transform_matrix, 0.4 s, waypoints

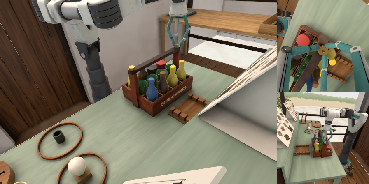R 564 82 228, 0 0 -100, 95 -33 0, 20, tips 0 -15 198, 16 4 199, -13 12 198. Base. Camera 819 -732 566, -44 67 -60, 87 48 -9
matrix: 0.327 0.945 0.005 0.564 0.945 -0.327 0.001 0.082 0.002 0.004 -1.000 0.228; gripper: 0.020; thumb: 0.000 -0.015 0.198; index: 0.016 0.004 0.199; middle: -0.013 0.012 0.198
base: 0.000 0.000 0.000

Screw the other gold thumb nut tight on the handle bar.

matrix: 0.440 0.898 0.004 0.565 0.898 -0.440 0.001 0.081 0.003 0.003 -1.000 0.229; gripper: 0.024; thumb: 0.000 0.009 0.188; index: -0.025 0.001 0.183; middle: 0.012 -0.019 0.182
